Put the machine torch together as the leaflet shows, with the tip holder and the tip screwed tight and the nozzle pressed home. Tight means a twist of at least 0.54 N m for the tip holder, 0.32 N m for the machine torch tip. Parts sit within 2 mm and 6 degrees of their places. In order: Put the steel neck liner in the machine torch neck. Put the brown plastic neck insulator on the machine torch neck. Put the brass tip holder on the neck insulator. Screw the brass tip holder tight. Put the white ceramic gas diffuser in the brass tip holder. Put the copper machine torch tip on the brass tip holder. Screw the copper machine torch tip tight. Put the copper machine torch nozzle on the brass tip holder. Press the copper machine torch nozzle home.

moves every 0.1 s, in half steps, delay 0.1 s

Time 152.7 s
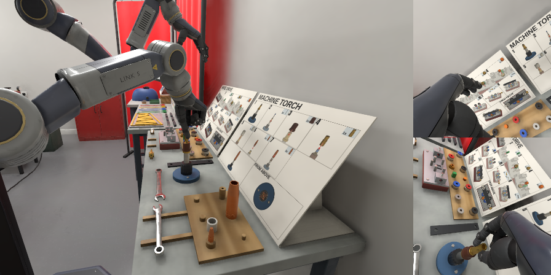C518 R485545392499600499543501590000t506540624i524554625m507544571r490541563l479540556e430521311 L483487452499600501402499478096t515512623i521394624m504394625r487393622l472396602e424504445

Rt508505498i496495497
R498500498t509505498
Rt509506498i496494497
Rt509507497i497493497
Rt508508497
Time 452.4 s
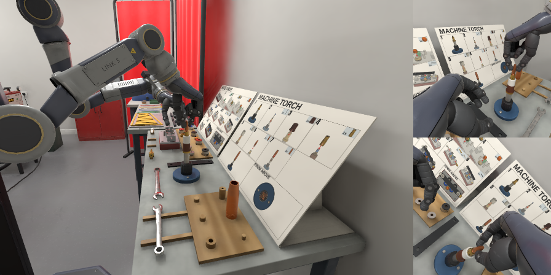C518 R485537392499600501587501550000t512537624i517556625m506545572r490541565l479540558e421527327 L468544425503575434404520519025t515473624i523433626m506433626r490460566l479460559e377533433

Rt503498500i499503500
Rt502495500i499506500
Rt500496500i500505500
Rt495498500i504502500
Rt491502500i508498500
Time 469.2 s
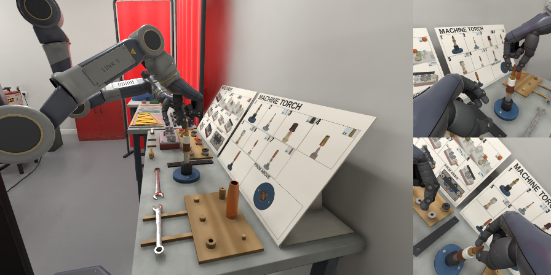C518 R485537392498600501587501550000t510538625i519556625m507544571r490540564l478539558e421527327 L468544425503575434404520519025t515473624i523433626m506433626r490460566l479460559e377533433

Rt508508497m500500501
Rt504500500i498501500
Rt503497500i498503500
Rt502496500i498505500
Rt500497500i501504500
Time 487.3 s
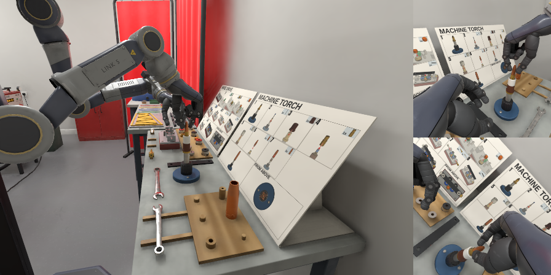C518 R485538392498600500587501550003t516534624i516560625m507544572r490540564l478540558e420527327 L468544425503575434404520519025t515473624i523433626m506433626r490460566l479460559e377533433

Rt490503500i510497500
Rt491505500i508495500
Rt497506500i503494500
Rt503508499i498493499
Rt507509499i495491498
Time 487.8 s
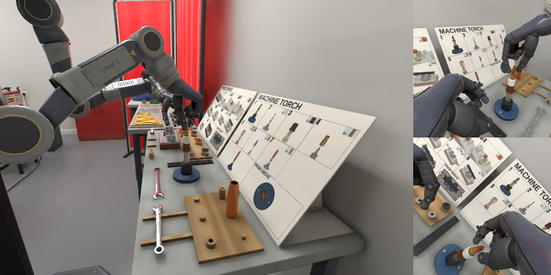C518 R485538392498600501587501550000t504538625i526557625m507544572r490540564l478540558e420527327 L468544425503575434404520519025t515473624i523433626m506433626r490460566l479460559e377533433

Rt508506499i496494498
hold
Rt507505499i498496499
Rt508505499
Ri497496498
Rt510506498
Ri497496498
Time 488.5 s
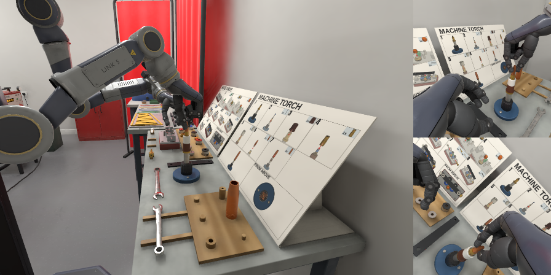C518 R485538392498600501587501550000t507540624i521554625m507544572r490540564l478540558e420527327 L468544425503575434404520519025t515473624i523433626m506433626r490460566l479460559e377533433

Rt511507498i497495498
hold
Rt509507498
R494498501500498500500t507503499i500498499
Rt506497500i499504500
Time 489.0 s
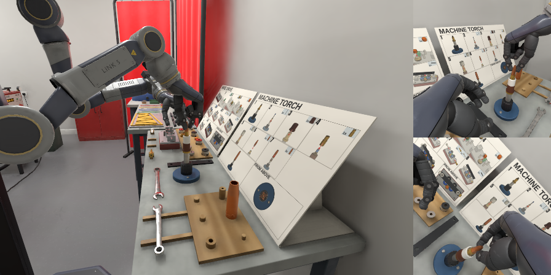C518 R486538392499600501587501550000t510539624i516556625m507544572r490540564l478540558e421527327 L468544425503575434404520519025t515473624i523433626m506433626r490460566l479460559e377533433

Rt506494500i499506500
hold
Rt501497500
Ri500501500
Rt499500500i501501500
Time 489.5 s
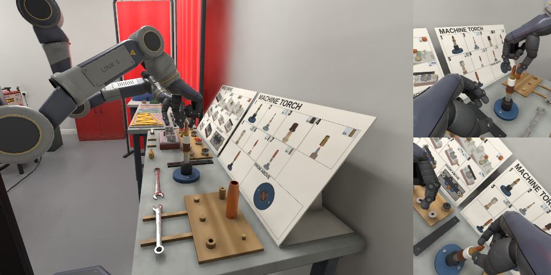C518 R485538392499600500586501551005t516533624i515562625m507544572r490540564l478540558e420527327 L468544425503575434404520519025t515473624i523433626m506433626r490460566l479460559e377533433

Rt500501500i500500501
Rt499500500i499500500m500500501r500500501
Ri499500500r500500502l501500501
Rt500498500m500500502
R498498498t500497500i500502500
R498494498m500499501
R498490498t500496500i500504500
R498484500t500498500i500502500
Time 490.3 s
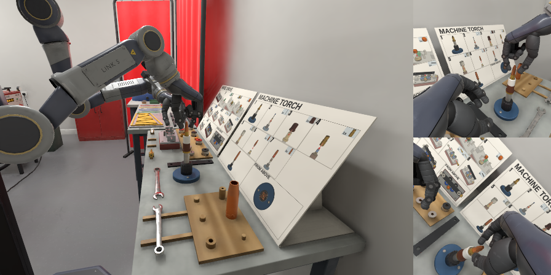C518 R485538392499600500586501551008t515531624i515563625m507544574r490540566l479539559e421527327 L468544425503575434404520519025t515473624i523433626m506433626r490460566l479460559e377533433

R498478500t500496500i500504500
R496474498t500498500i500502500e520490498
R496470497t500495500i500505500
R498466496t500498500i499502500
R497470490t500495500i499505500
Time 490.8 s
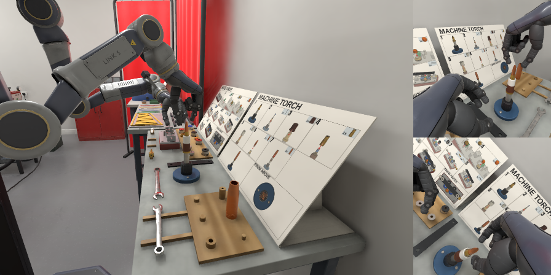C518 R485532392499600500586501551015t515526624i515568625m507544574r490540566l479539559e424525327 L468544425503575434404520519025t515473624i523433626m506433626r490460566l479460559e377533433

R495476476t500498500i500502500
R494488464500504500500t500495500i500505500
R491504459500506498500t500499500i500501500
R490512453500506498500t500495500i500505500
R488516451500506500500t500498500i500501500
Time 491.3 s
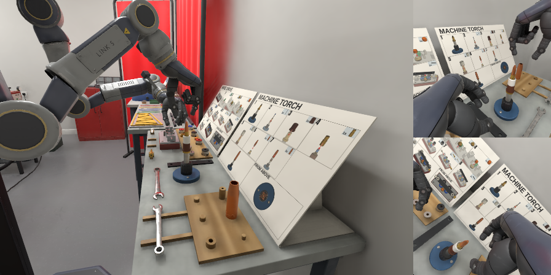C518 R484527385499600501587500548023t515521624i515573625m507544574r490540566l479539559e423526325 L468544425503575434404520519025t515473624i523433626m506433626r490460566l479460559e377533433

R490518449500506500500t500494500i500506500
R490518447500506498500t500499500i500501500
R489520445500508498500t500494500i500506500
R487520443500508500500t500499500i500501500
R485522445500508500500t500494500i500506500
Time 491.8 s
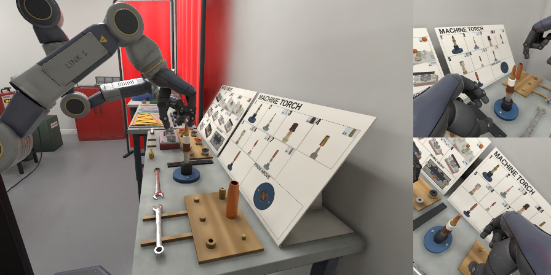C518 R482532371500600501590499543030t515516624i515578626m507543574r490540566l479539559e411531321 L468544425503575434404520519025t515473624i523433626m506433626r490460566l479460559e377533433

R485522445500508498500t501499500i500501500
R488526447500508498500t501494500i500506500
R490532451500506498500t500498500i500501500
R492534453500506498500t500494500i500506500
R492536453500508500500t500498500i500501500
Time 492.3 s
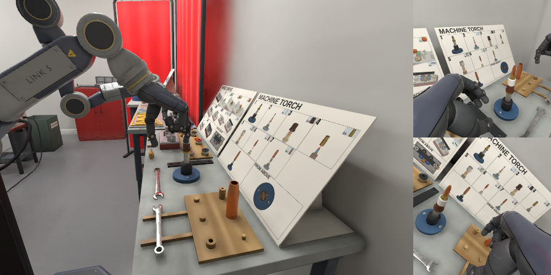C518 R479540356502600501593498536039t515510624i515584626m507543574r490540566l479539559e395534321 L468544425503575434404520519025t515473624i523433626m506433626r490460566l479460559e377533433

R490536453500508500500t500494500i500506500
R489536455500508498500t500498500i500502500
R489534459500508498500t500494500i500506500
R489532461500506498500t500498500i500502500
R490532463500506498500t500494500i500505500
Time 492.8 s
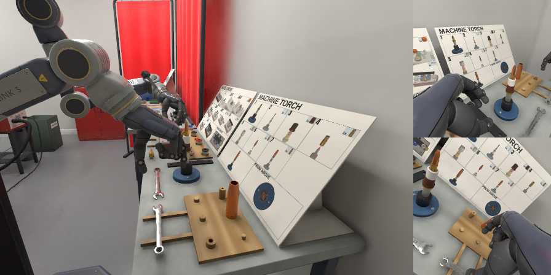C518 R477550344502600501596497529048t515504624i515590626m507543574r490540566l479539559e382533325 L468544425503575434404520519025t515473624i523433626m506433626r490460566l479460559e377533433

R492532465500506498500t500497500i500502500
R494532470500506500500t500494500i500505500
R495534476500506500500t500498500i500502500
R494534485t500495500i500505500
R495534493t500498500i500502500
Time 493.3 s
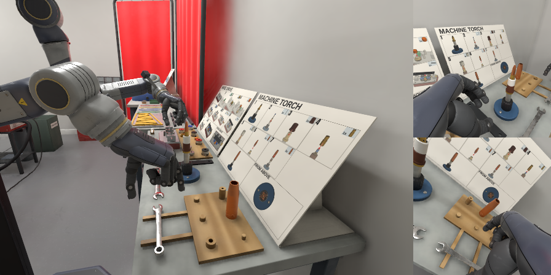C518 R475559335503600501597496524058t515497624i515596626m507543574r490540566l479539559e375532329 L468544425503575434404520519025t515473624i523433626m506433626r490460566l479460559e377533433

R498530496500502498500t500495500i500504499
R498526498t500498500
R498522498t500496499i500505499
R498518498t500499500i500501500
R498512500t500496499i500504499
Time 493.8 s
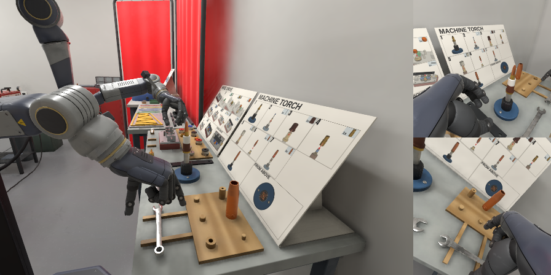C518 R475567334504600501597496523066t515492624i515602625m507543574r490540566l479539559e372532330 L468544425503575434404520519025t515473624i523433626m506433626r490460566l479460559e377533433

R498506500
R498502500
hold
R498500498
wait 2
Ri501500500
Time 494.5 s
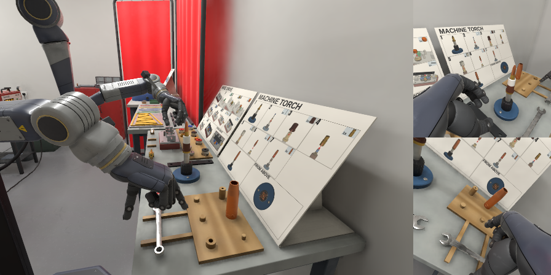C518 R475569334504600501597496523071t515488623i515605624m507543574r490540566l479539559e372531330 L468544425503575434404520519025t515473624i523433626m506433626r490460566l479460559e377533433

hold
Ri502500500m499500507
Ri505500500m498505525
Ri507500500m498530544
Ri506501501m501552541
Rm504552524
Rm500535506
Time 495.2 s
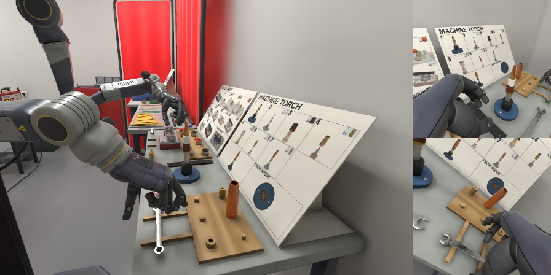C518 R475569334504600501597496523091t515488623i523606624m506582624r490540566l479539559e372531330 L468544425503575434404520519025t515473624i523433626m506433626r490460566l479460559e377533433

Rm500516500
hold
Rt500501500i500497501m499501499
Rt500507502i500494502m500496500r500500499
R498500500t500504501m500496500r499500500
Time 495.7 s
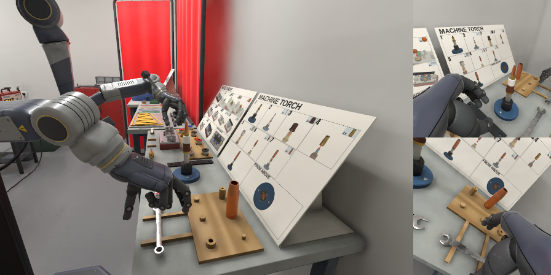C518 R475569334504600501597496523096t515489623i523604624m506605625r490540566l479539559e372531330 L468544425503575434404520519025t515473624i523433626m506433626r490460566l479460559e377533433

R498502500t500506502i500496501m500499500
Rt500514502i500493501m500495500r500500498l500500499
R498502500t500503500i500497500r501500500l500499500
R498504498t500500499i500498499r500500501
R498504498t500498499i500499499m500495500l500500501
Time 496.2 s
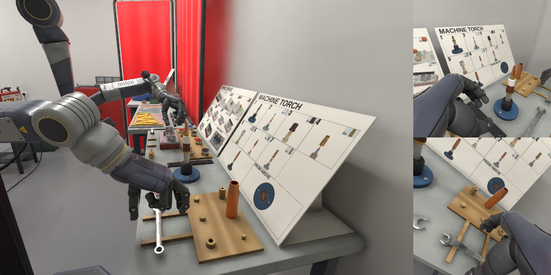C518 R475570334504600501597496523082t515500626i523596626m506598626r490540565l479539559e372531330 L468544425503575434404520519025t515473624i523433626m506433626r490460566l479460559e377533433

R498504500i500497500
R498506500t500503500i500495500m500495500
R498506498m500495500
R498506498t500502500i500496500m500495500
R498506500t500508500i501496500m500495500
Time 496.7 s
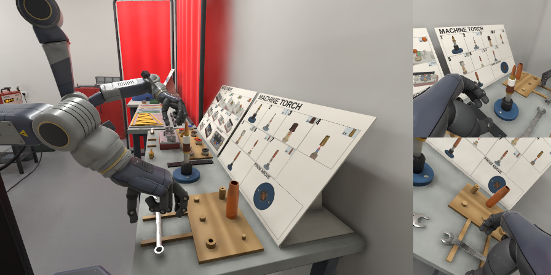C518 R475572334504600501597496523075t515501625i523590625m506591625r490540566l478539560e371531330 L468544425503575434404520519025t515473624i523433626m506433626r490460566l479460559e377533433

R498504500i501496500m500495500
R498504498t500509500i500496500m500495500
R498504498t500502500i500495500m500495500
R498504500t500502500i500495500m500495500
R498504500t500502500i500495500m500495500
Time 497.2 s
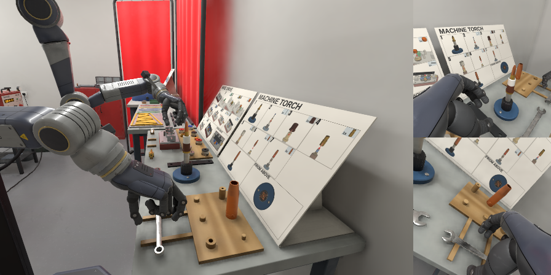C518 R475573334504600501597496523059t515510625i524584626m506583626r490540566l478539560e371531330 L468544425503575434404520519025t515473624i523433626m506433626r490460566l479460559e377533433

R498504500t500508500i500495500m500495500
R498504500i500495500m500495500
Rt500507500i500495500m500495500
R500502498i500495500m500495500
R500502498t500504500i500494500m500495500
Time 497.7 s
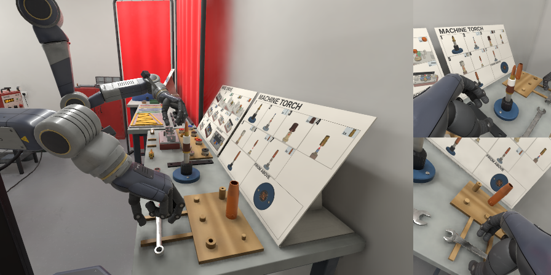C518 R475574334504600501597496523044t515518625i524577626m506576626r490540566l478539560e371531330 L468544425503575434404520519025t515473624i523433626m506433626r490460566l479460559e377533433

Rt500505500i500495500m500494500
Rt500507498i500497499m500497499r500500499
Rt500502500i500499500m500499500
Rt500508498i499496499m500496499l500500499
Rt501517495i499491498m500491497r500500497l501500497
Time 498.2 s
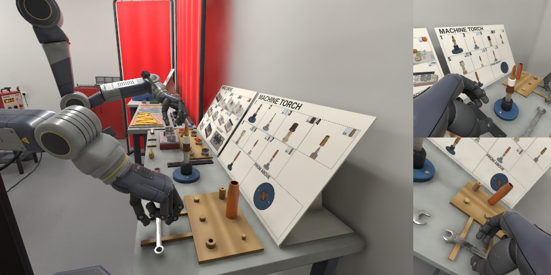C518 R475575334504600501597496523030t515525624i524570625m506570625r490540566l478539560e371531330 L468544425503575434404520519025t515473624i523433626m506433626r490460566l479460559e377533433

Rt500499500i500499500m501500500r500500501l501500500
Rm500504501r500500501
Rm500505502
hold
hold
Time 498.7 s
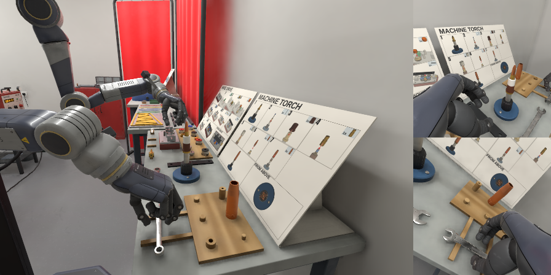C518 R475575334504600501597496523029t515525624i524568625m506569625r490540566l479539559e371531330 L468544425503575434404520519025t515473624i523433626m506433626r490460566l479460559e377533433

Rm500499500
R498500498
R498502498t500501500
R498504500t500507499i500498500m500497499r500500499l500500499
R498506500t500501500i500501500m500499500r500500501l500500501
R498506500t501508498i500496499m500496498r500500499l500500499
R500508500t500498500i500501500m500501500r500500501l500500501
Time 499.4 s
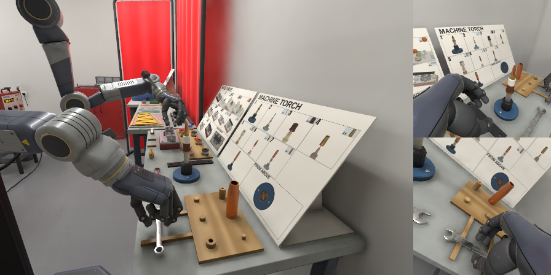C518 R475576334504600501597496523024t515528624i524568625m506567625r490540566l479539560e371531330 L468544425503575434404520519025t515473624i523433626m506433626r490460566l479460559e377533433

R500508500t500505499i500497500m500498500r500500499l500500499
R498508500t499496501i500502501m500502501r500500501l500500501
R498506498t500507498i500496499m500496499r500500499l500500499
R498504498t500497501i500501500m500501500r500500501l501500500
R498502500t501506499i500497499m500497499r500500499l501500499
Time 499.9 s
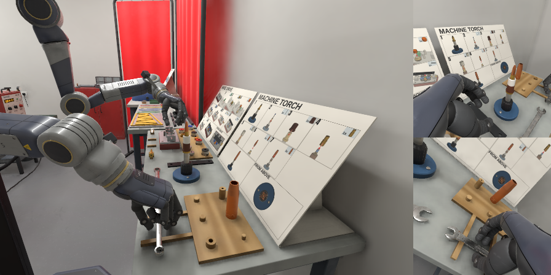C518 R475578334504600501597496523020t515531623i524566625m506565625r490540566l478539559e371531330 L468544425503575434404520519025t515473624i523433626m506433626r490460566l479460559e377533433

R500502500t501513497i499493499m500494498r500500497l501500498
Rt500497501i500502501m500501501r500500499l500500499
Ri500502501m500503502r500500501l500500501
Rt499490502r500500502
Rt500496501
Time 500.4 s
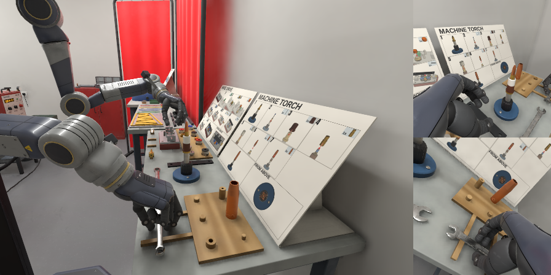C518 R475578334504600501597496523017t515532624i523565625m506564625r490540565l479539558e371531330 L468544425503575434404520519025t515473624i523433626m506433626r490460566l479460559e377533433

Rt500505500i500496500m500495500
Rt500506500
Ri500495500m500494500
Rt500504500i500495500m500495500
Rt500504500i500495500m500494500
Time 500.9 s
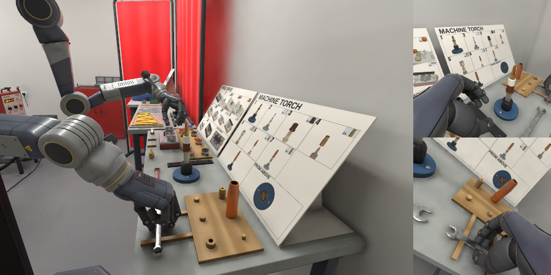C518 R475578334504600501597496523011t515534624i523560625m506559626r490540566l479539559e371531330 L468544425503575434404520519025t515473624i523433626m506433626r490460566l479460559e377533433

Rt500499500i500497500m500499500
Rt500504498i500499499m500498498
Rt501509497i499497499m500496498r500500497l500500498
Rt501512497i499497499m500496498l501500497
Rt501510497i499496498m499495498r500500497
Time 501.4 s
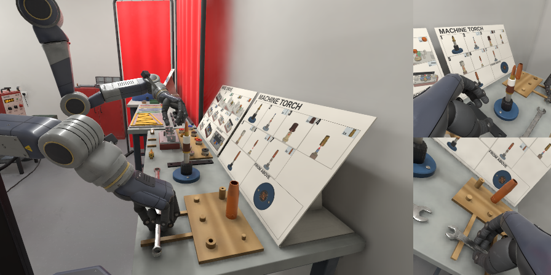C518 R475578334504600501597496523008t515535624i523558626m507557626r490540564l479539558e371531330 L468544425503575434404520519025t515473624i523433626m506433626r490460566l479460559e377533433

Ri499495498r500500497l501501497
Rr500500497
Rr500500497l500500498
Rr500500497l500500498
hold
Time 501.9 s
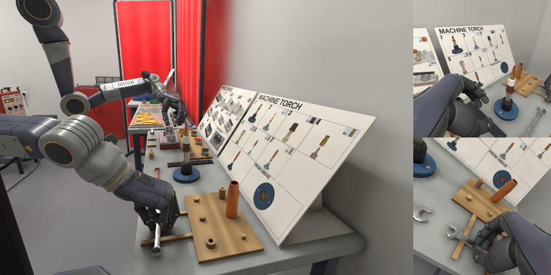C518 R475578334504600501597496523007t515535624i523558625m506557626r490540560l479540554e371531330 L468544425503575434404520519025t515473624i523433626m506433626r490460566l479460559e377533433

Rr500501498l500501498
hold
hold
Rr499501499l500501499
hold
hold
Rt500509498r500501499
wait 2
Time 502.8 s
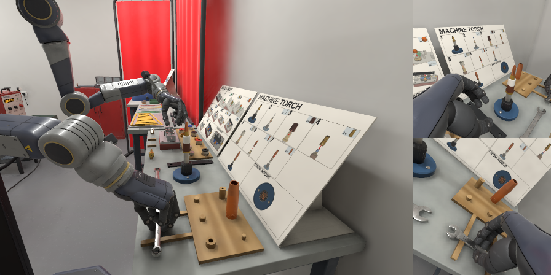C518 R475578334504600501597496523008t515535624i523558625m506557626r490542556l478542551e371531330 L468544425503575434404520519025t515473624i523433626m506433626r490460566l479460559e377533433

R498498500
R498496500
R498492500
R498490500
R498490498
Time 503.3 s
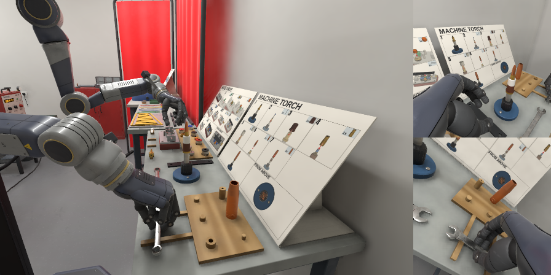C518 R475578334504600501597496523008t515535625i523558625m506557626r490542556l478542551e371531330 L468544425503575434404520519025t515473624i523433626m506433626r490460566l479460559e377533433

R498490498
hold
hold
R498498500
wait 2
R500496500
R500492500
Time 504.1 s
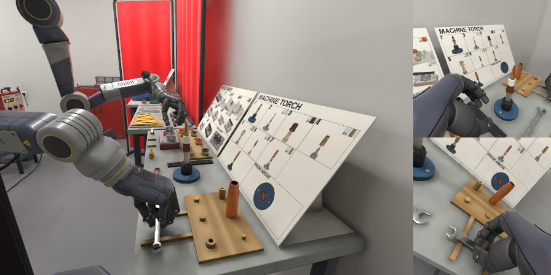C518 R475576334504600501597496523008t515535625i523558625m506557626r490542556l478542551e371531330 L468544425503575434404520519025t515473624i523433626m506433626r490460566l479460559e377533433

R498484500
R498478502
R500472502
R500466502
R501460506500498500500
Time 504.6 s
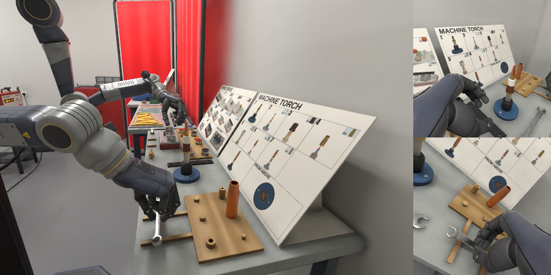C518 R476571335504600501597496523008t515535625i523558625m506557626r490542556l478542551e372531330 L468544425503575434404520519025t515473624i523433626m506433626r490460566l479460559e377533433

R503458512500496500500
R508458519500494500500
R513458527500494500500t500510497i500496499r500501500
R518462532500492500500
R522464536500492500500
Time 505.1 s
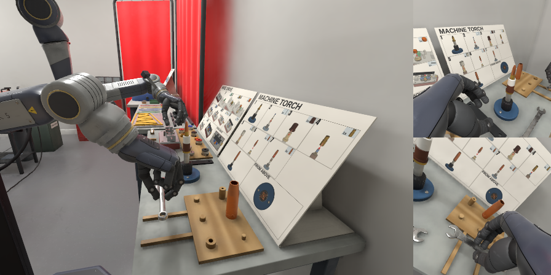C518 R477562338504600501596496526008t515535625i523558625m506557626r490542556l478542551e377533327 L468544425503575434404520519025t515473624i523433626m506433626r490460566l479460559e377533433

R523466540500492500500
R523468542500492500500
R523468542500490500500
R523468542500490500500
R523470542502492500500
